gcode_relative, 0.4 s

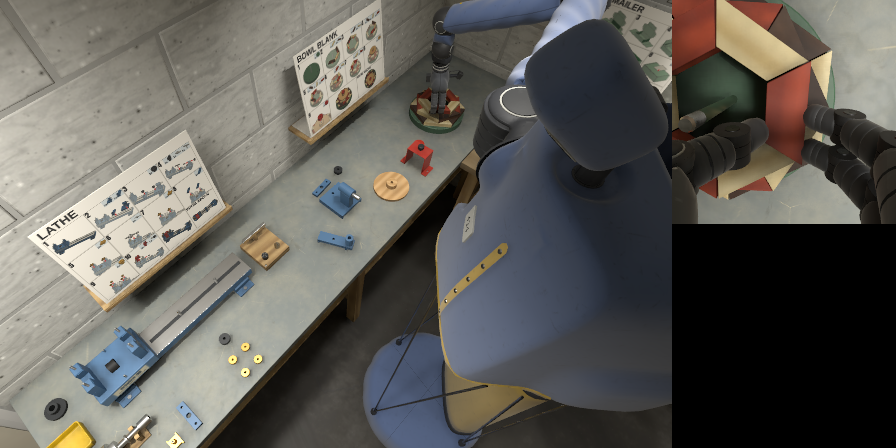R 69 -949 952, -12 0 -99, 3 100 0, 25, tips 0 -24 175, 15 24 178, -15 24 177. Base. Camera 370 380 2106, 4 -53 -84, -100 -8 0

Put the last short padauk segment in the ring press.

G91 G1 X0.4 Y0.3 Z-7.3 A0.0 B0.0 C0.0 S10.5
